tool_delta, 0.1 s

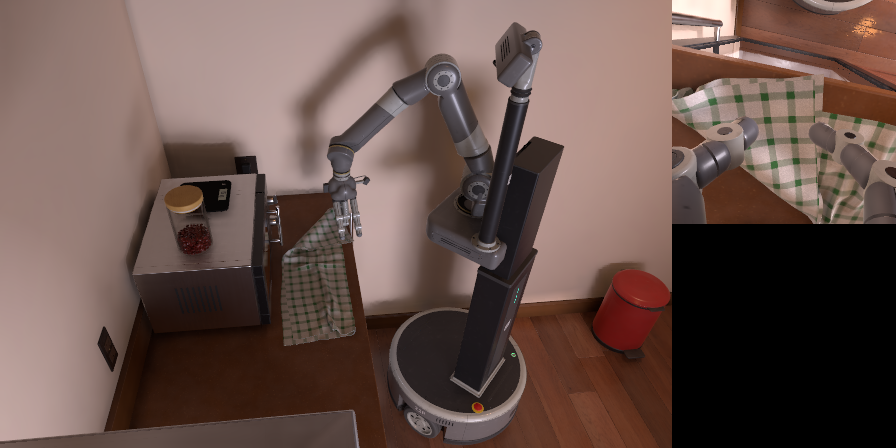R 5 1158 1443, 0 100 0, 24 1 -97, 44, tips 0 -35 176, 30 125 157, 0 32 178, -30 124 157. Camera 2166, -1 64 77, 100 1 0

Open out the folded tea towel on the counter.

R503517514499500494499t500500500i500500500m500500500r500500500
